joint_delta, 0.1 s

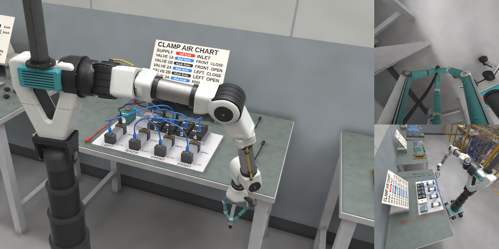R joints 68 98 -142 82 -37 17 8, 151 -660 717, 10 4 -99, -38 92 0, 3, tips 0 -7 200, 6 3 199, -8 6 200. Torso joints 454. Base. Camera -1025 -635 1803, 86 14 -48, 18 -98 5

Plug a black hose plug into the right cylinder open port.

R463528565516434522547497t500509497i492496497m511492496 B500500500
